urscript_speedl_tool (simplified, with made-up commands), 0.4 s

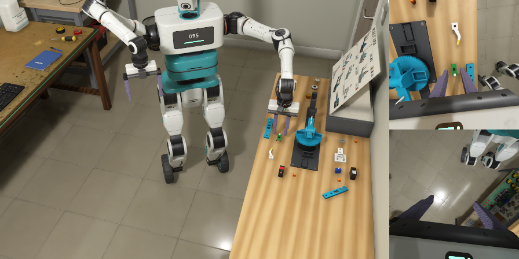R -264 1047 1408, 0 100 0, 98 0 22, 128. L 348 1214 1323, 0 100 0, -97 0 25, 38. Base. Camera 2110, -3 67 74, 100 4 0

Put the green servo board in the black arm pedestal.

right: speedl(in_tool([0.000, 0.000, 0.000, 0.00, 0.00, 0.00]), a=5)
right: rq_move(0)
left: speedl(in_tool([-0.004, 0.001, 0.058, 0.00, 0.00, 0.07]), a=5)
left: rq_move(180)
set_base([0.000, 0.000, 0.000])
